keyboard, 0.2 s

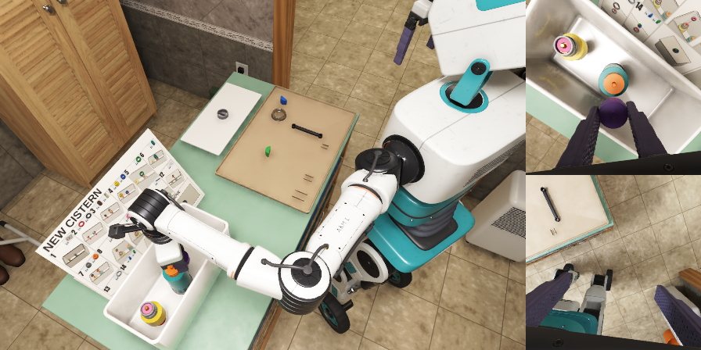R 456 670 893, 0 100 0, 84 0 54, 128. L -205 826 305, 1 100 1, -32 0 95, 41. Base. Camera 1849, 0 83 55, 100 0 0

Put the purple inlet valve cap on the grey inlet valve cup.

L> a28 f4 s31 q16 x10
